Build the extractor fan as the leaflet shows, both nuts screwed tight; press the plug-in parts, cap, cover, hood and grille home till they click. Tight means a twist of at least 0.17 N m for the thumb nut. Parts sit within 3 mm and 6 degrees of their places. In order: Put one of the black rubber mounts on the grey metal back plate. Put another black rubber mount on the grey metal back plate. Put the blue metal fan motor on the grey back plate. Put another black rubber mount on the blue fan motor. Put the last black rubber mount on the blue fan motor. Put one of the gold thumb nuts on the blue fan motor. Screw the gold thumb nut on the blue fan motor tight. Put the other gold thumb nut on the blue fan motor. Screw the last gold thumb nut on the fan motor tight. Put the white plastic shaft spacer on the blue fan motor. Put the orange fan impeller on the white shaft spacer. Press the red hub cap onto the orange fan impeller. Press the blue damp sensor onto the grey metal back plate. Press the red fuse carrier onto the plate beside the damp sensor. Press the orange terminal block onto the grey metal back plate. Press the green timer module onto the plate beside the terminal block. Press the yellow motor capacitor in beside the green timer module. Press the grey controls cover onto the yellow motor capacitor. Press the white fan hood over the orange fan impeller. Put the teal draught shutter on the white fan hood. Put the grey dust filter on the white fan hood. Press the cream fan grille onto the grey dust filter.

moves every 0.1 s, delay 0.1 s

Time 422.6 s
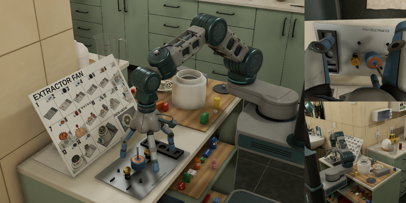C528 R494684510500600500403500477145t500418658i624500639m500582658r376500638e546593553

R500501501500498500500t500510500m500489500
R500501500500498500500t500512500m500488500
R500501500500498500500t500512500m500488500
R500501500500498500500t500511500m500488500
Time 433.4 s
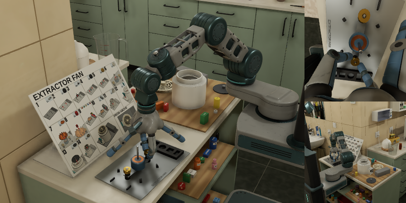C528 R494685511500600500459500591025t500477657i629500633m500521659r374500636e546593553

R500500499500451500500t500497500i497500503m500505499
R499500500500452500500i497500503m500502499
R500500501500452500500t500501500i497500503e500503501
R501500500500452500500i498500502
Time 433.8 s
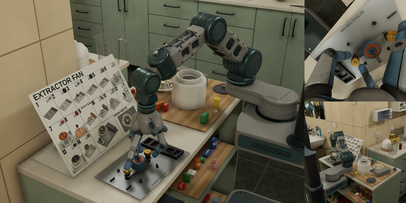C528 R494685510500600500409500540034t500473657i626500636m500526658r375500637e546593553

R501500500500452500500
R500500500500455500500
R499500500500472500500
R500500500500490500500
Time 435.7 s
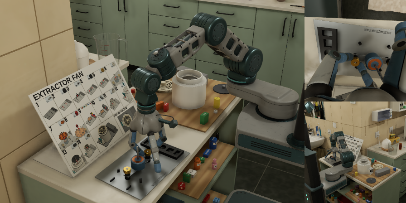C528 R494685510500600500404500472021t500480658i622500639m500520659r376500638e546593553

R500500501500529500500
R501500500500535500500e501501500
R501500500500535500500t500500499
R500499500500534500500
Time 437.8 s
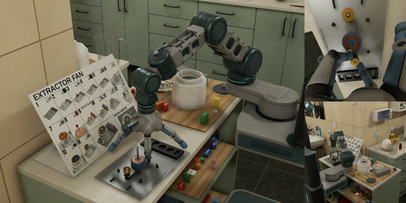C528 R494685511500600500495500600022t500478658i622500639m500519658r376500637e546592553

R500500500500462500500t500495499i499500500m500505500r501500500e501503501
R500500500499453500500t500495500i499500500m500508499r501500501
R500500500500452500500t500499500i501500499
R500499500500452500500i500500501m500503499
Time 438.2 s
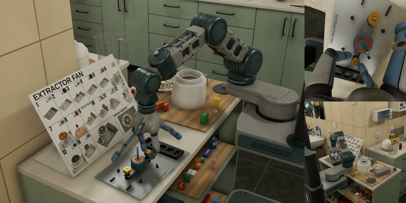C528 R494685510500600500443500582033t500473657i622500639m500525658r376500638e546593553

R500500500500452500500
R500500501500452500500i501500500m500499500
R500500500500451500500e501502501
R500500500500451500500
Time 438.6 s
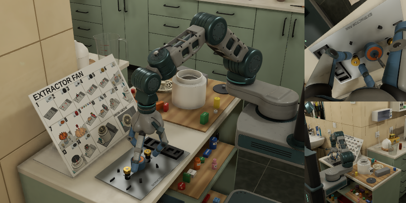C528 R494685510500600500403500523033t500475657i623500639m500527658r376500638e546593553

R500500500500455500500
R500499500500472500500
hold
hold
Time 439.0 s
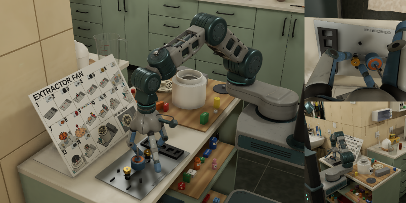C528 R494685510500600500404500471033t500475657i624500638m500526658r376500638e546593554

hold
Rt500505501i504500496m500494501r497500497
hold
Ri504500496m500493500
Ri503500497m500491498
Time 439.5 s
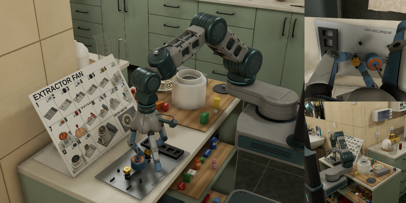C528 R494685511500600500404500472025t500478658i626500636m500523658r374500636e546593554

Rm500490497
Rt500502499m500490496
Rt500503498
Rt500504498
Rt500504498
R501500500t500505498
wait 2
R501500500500514500500
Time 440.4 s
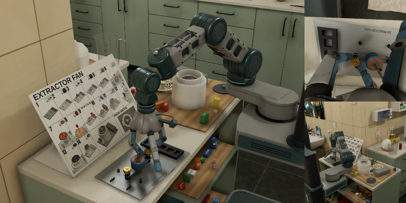C528 R494685510500600500404500472021t500480657i629500633m500519659r373500635e546593554

R501500500500528500500
R501500500500534500500
R500500500500535500500e500502500
R500500500500535500500
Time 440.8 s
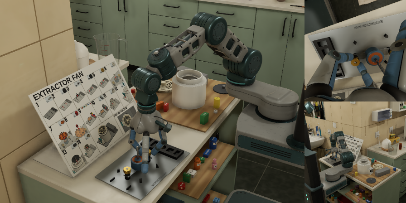C528 R494685510500600500401500511020t500480657i629500633m500519659r373500635e546593553

R500500501500534500500
R500500500500534499500
R500499500500535499500
R500500500500535500500
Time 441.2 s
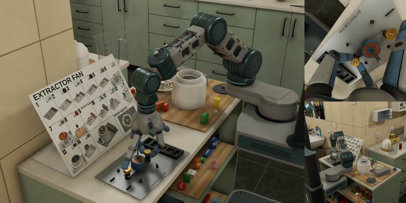C528 R494685510500600500419500559020t500480657i629500633m500519659r373500635e546593553

R500500500500534501500e502502501
R500500500500534500500
R500500500500534500500
R500500500500534500500
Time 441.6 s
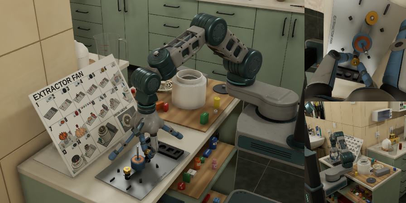C528 R494685510500600500459500591020t500480657i629500633m500519658r373500635e546593553

R500499501500532500500
R500500501500520500500
R500500500500507500500
hold
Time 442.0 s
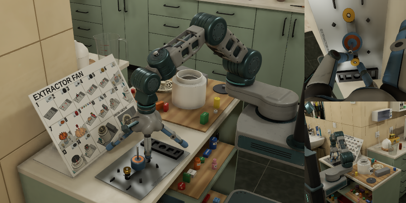C528 R494685510500600500495500600020t500480657i629500633m500519658r373500635e546593553

Rt500501500
Rm500494497
Rt500501500m500498499
R500500500500497500500t500500499m500501500
R500500500500480500500t500497499m500503500
R500500500500462500500t500495500m500505500
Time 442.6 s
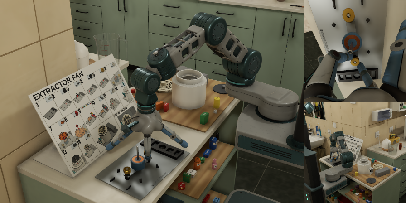C528 R494685510500600500494500600022t500479658i629500633m500520658r373500635e546593553

R500500500500453500500t500493500i498500502m500508499r501500501
R501500500500452500500t500498500i497500503m500505499r502500502e502503502
R501500500500452500500i496500504
R500500501500452500500r502500502
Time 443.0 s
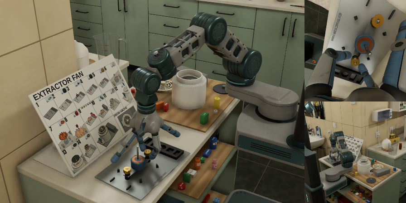C528 R494685510500600500436500577035t500472658i627500635m500526658r374500636e546593553

R500501500500451500500m500499500
R500500500500451500500
R500499500500452500500i499500501
R500499500500456500500
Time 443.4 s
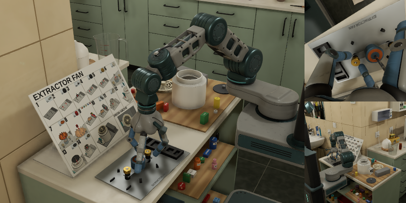C528 R495685510500600500401500514033t500474657i625500637m500526658r375500638e546593553

R500500500500472500500
R500500500500490500500
R500500500
hold
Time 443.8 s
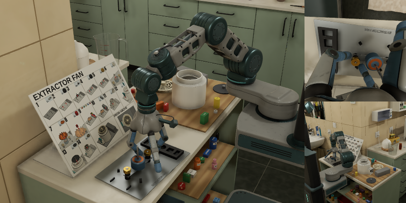C528 R494685510500600500404500471033t500474657i624500638m500526658r376500638e546593553

Rt500506500i502500497m500494501r498500497
hold
Ri501500499m500493500r499500499
Rm500491498
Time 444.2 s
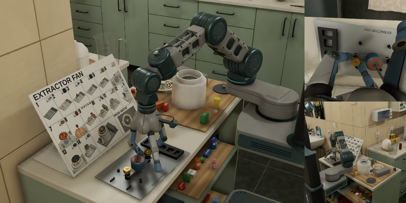C528 R494685510500600500404500472024t500479657i624500637m500521659r376500637e546593553

Rt500501500m500489496
Rt500502500
Rt500503500r501500500
Rt500504499
Rt500504498
Rt500505497
Rt500505497
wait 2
R501500500500514500500e501504501
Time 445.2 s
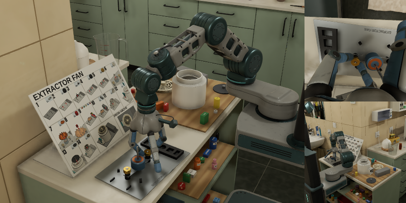C528 R494685510500600500404500472020t500480657i625500636m500519659r378500639e546593553

R501500500500529500500
R501499500500534500500
R500499500500535499500
R500500500500535500500
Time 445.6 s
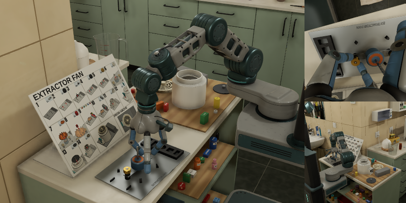C528 R494685510500600500400500505020t500480657i625500637m500520659r378500639e546593554

R500500500500534500500
R500499500500534500500
R500500500500534500500
R500500500499535500500
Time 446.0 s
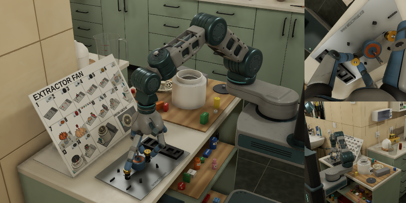C528 R494685510500600501416500554020t500480657i625500636m500519659r378500639e546593553

R500499500499535500500
R500500500500534500500e501502501
R500500500500534500500
R500499500500534500500
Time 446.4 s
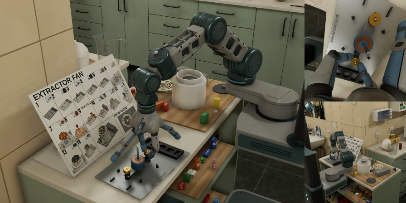C528 R494685510500600500454500589020t500480657i625500636m500519659r378500639e546593553

R500500500500532500500
R500500500500520500500
R500499500500507500500
R500500500500501500500
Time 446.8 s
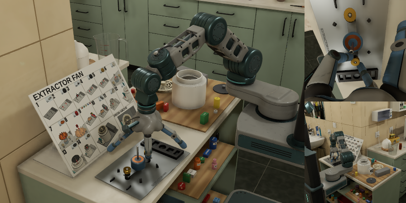C528 R494685510500600500495500600020t500480657i625500637m500519659r378500639e546593553

hold
Rt500500501m500493497r498500498
Rt500500501m500498499r499500499
R500499500500497500500t500499500m500501500r499500500
R500500500500480500500t500498499m500504500r499500500
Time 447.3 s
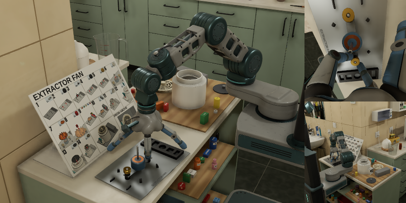C528 R494685510500600500496500600022t500479658i625500636m500519659r378500639e546593553

R500500500500461500500t500495499m500505500r501500500
R500500500500453500500t500494499i499500501m500507499r500500499e501503501
R500500500500452500500t500498500m500504499r499500499
R500500501500452500500r498500499
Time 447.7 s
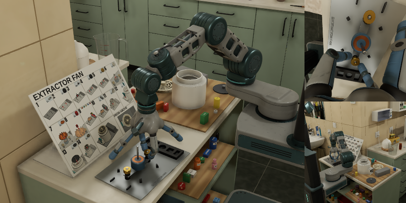C528 R494685510500600500451500587031t500474657i625500637m500524659r378500639e546593553

R500499500500452500500
R500500500500452500500
R500500500500451500500
R500500500500451500500
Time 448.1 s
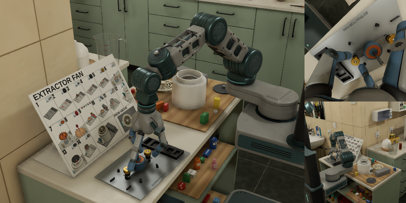C528 R494685510500600500405500533033t500474657i625500637m500526658r376500638e546593553

R500500500500455500500e500504501
R500500500500472500500
hold
hold
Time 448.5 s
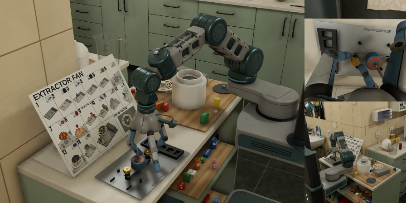C528 R494685511500600500404500472033t500474657i625500637m500526658r376500638e546594554

hold
Rt500506500i501500499m500494501r499500498
hold
Rt500504500m500493500
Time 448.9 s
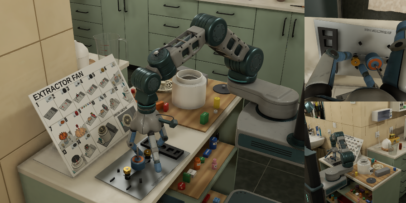C528 R494685510500600500404500472031t500476657i625500637m500525658r376500638e546594554

Rm500491498r498500498
Rt500501500m500490497
Rm500489496
Rt500502499
Rt500503499
Rt500504498
Rt500505498
Rt500506498
hold
R501500500500502500500
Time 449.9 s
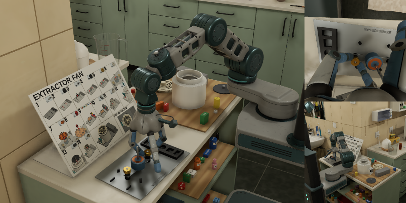C528 R494685510500600500404500472020t500480658i625500636m500519659r378500639e546594554

R501500500500514500500
R501500500500527500500
R500500500500533500500
R500500500500535500500
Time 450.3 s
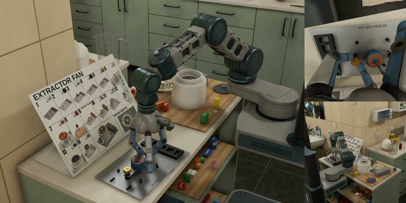C528 R494685510500600500400500498020t500480658i625500636m500519659r378500639e546593554

R501500500500535500500
R501500500500534500500t500499500
R500500500500534499500t500499499
R500500500500534499500
